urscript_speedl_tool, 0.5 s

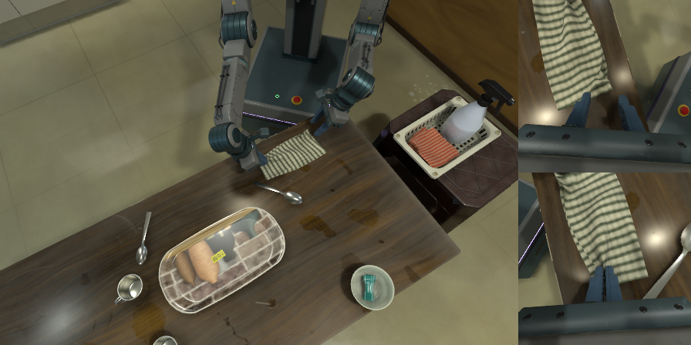R -16 898 476, 47 87 13, 28 0 -96, 3. L 158 877 586, -44 90 -7, -15 0 99, 40. Camera 1418, -3 90 43, 100 3 0

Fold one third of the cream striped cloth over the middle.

speedl(in_tool([0.000, 0.000, 0.000, 0.00, 0.00, 0.00]), a=5) # right
rq_move(247) # right
speedl(in_tool([-0.007, -0.007, 0.022, 0.04, 0.23, -0.09]), a=5) # left
rq_move(255) # left
